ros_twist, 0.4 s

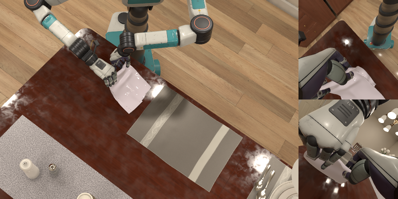R 468 -203 107, 30 32 -90, 61 66 44, 0, tips 15 36 122, 21 52 120, 4 50 124, -13 48 120, -28 50 106. L 385 -135 103, 30 32 -90, 61 66 44, 1, tips 14 -36 122, 21 -52 120, 4 -51 123, -13 -48 119, -28 -75 108. Camera 1191 -333 1557, -38 18 -91, 17 98 12

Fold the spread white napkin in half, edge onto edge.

right_twist: {linear: {x: -0.049, y: -0.051, z: -0.058}, angular: {x: 0.08, y: -0.06, z: 0.00}}
right_gripper: {position: 0.000}
right_thumb: {thumb_x: 0.000, thumb_y: 0.000, thumb_z: 0.000}
right_index: {index_x: 0.000, index_y: 0.000, index_z: 0.000}
right_middle: {middle_x: 0.000, middle_y: 0.000, middle_z: 0.000}
right_ring: {ring_x: 0.000, ring_y: 0.000, ring_z: 0.000}
right_little: {little_x: 0.000, little_y: 0.000, little_z: 0.000}
left_twist: {linear: {x: -0.047, y: -0.050, z: -0.059}, angular: {x: 0.08, y: -0.06, z: 0.00}}
left_gripper: {position: 0.000}
left_thumb: {thumb_x: 0.000, thumb_y: 0.000, thumb_z: 0.000}
left_index: {index_x: 0.000, index_y: 0.000, index_z: 0.000}
left_middle: {middle_x: 0.000, middle_y: 0.000, middle_z: 0.000}
left_ring: {ring_x: 0.000, ring_y: 0.000, ring_z: 0.000}
left_little: {little_x: 0.000, little_y: 0.000, little_z: 0.000}
